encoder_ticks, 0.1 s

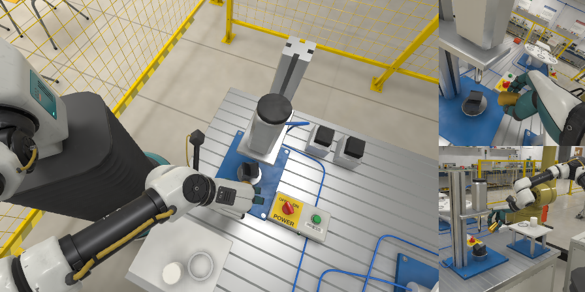R joints -5 120 112 -120 39 -83, 501 -398 163, 34 12 -93, 77 -61 20, 31, tips 15 23 124, 23 67 125, 5 70 125, -10 42 56, -22 42 51. Torso joints 270. Camera 399 -504 716, 14 40 -90, 94 -34 0
1992,3414,3324,688,2494,1106,31,15,23,124,23,67,125,5,70,125,-10,42,56,-22,42,51,270

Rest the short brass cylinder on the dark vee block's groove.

1913,3379,3246,637,2282,1175,16,18,62,108,21,48,118,5,51,118,-10,43,56,-21,41,52,271
